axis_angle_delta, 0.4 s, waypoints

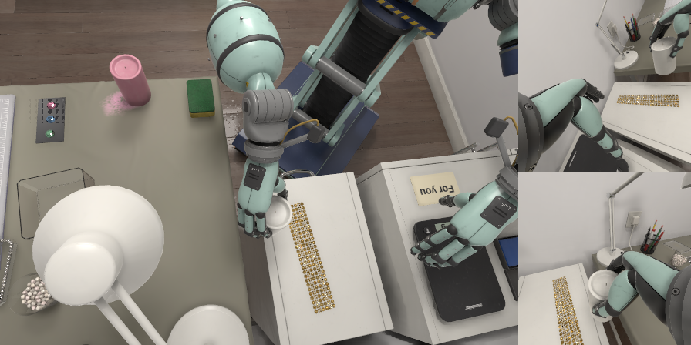R 698 75 141, -5 48 -88, 99 10 0, 58, tips 15 11 124, 21 83 125, 4 85 125, -13 80 122. L 555 315 215, 0 0 -100, -100 0 0, 96, tips 15 12 123, 21 -106 124, 4 -106 125, -13 -107 122. Camera 849 45 718, -33 -7 -94, -58 80 14

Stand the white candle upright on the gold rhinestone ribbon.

right position: 0.0 13.5 -3.3; rotation: -0.17 -0.45 0.88 0.7; gripper: 4.4; thumb: 0.2 3.2 -0.7; index: 0.0 -2.0 -0.3; middle: 0.0 -1.1 -0.2; ring: 0.1 -0.5 -0.1
left position: 0.0 0.0 0.0; rotation: -0.73 -0.68 -0.07 0.1
